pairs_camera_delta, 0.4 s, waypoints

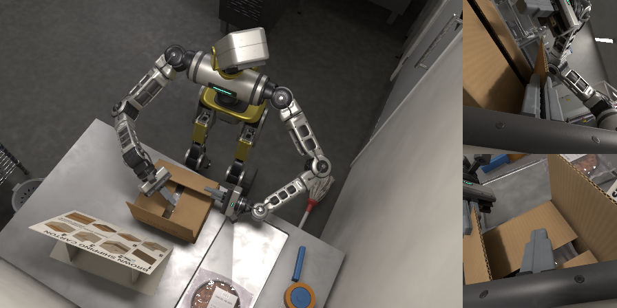R -214 169 1447, 58 75 32, -65 66 -37, 0. L -90 137 1499, -93 -37 9, 30 -86 -41, 3. Base. Camera 1562, 7 -43 -90

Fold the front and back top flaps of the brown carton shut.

R: position x=-27 y=+2 z=-86 rotation rx=+7.2 ry=+4.9 rz=+24.5 | L: position x=-8 y=+23 z=+18 rotation rx=+18.8 ry=+7.2 rz=-2.0 grip=-3 | base forward=+0 left=+0 turn_left=+0.0
